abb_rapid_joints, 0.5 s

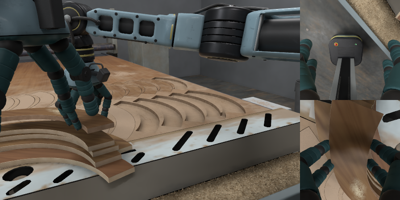R joints 89 32 -76 49 -100 98 125, 624 -305 888, 3 -1 -100, 33 94 1, 54, tips 18 -34 130, 19 36 131, -19 35 131, -19 -33 131. L joints 100 0 -73 66 -88 109 -22, 475 -48 993, 0 0 -100, 0 -100 0, 112, tips 19 66 131, 19 -66 131, -19 -66 131, -19 66 131. Torso joints 573. Camera 280 110 1079, 38 -88 -29, -92 -38 -4
T_ROB_R: MoveAbsJ [89.4,32.2,-76.4,49.1,-100.2,97.6,125.4], vmax, fine, tool0;
T_ROB_R: g_MoveTo 53.7;
T_ROB_R: Set_thumb [18.4,-34.2,130.2];
T_ROB_R: Set_index [18.6,35.7,131.0];
T_ROB_R: Set_middle [-18.6,35.1,131.1];
T_ROB_R: Set_ring [-18.6,-33.5,130.9];
T_ROB_L: MoveAbsJ [99.7,0.0,-73.3,66.4,-87.7,109.1,-21.7], vmax, fine, tool0;
T_ROB_L: g_MoveTo 111.7;
T_ROB_L: Set_thumb [18.6,66.1,131.0];
T_ROB_L: Set_index [18.6,-66.1,131.0];
T_ROB_L: Set_middle [-18.6,-66.1,131.0];
T_ROB_L: Set_ring [-18.6,66.2,131.0];
Set_torso [572.6];

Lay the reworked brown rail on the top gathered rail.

T_ROB_R: MoveAbsJ [86.8,33.3,-76.7,51.8,-100.6,95.0,127.9], vmax, fine, tool0;
T_ROB_R: g_MoveTo 38.8;
T_ROB_R: Set_thumb [18.0,-4.1,121.1];
T_ROB_R: Set_index [19.6,-12.1,110.1];
T_ROB_R: Set_middle [-17.6,-12.0,110.1];
T_ROB_R: Set_ring [-17.6,11.3,110.9];
T_ROB_L: MoveAbsJ [99.7,0.0,-73.3,66.5,-87.7,109.1,-21.7], vmax, fine, tool0;
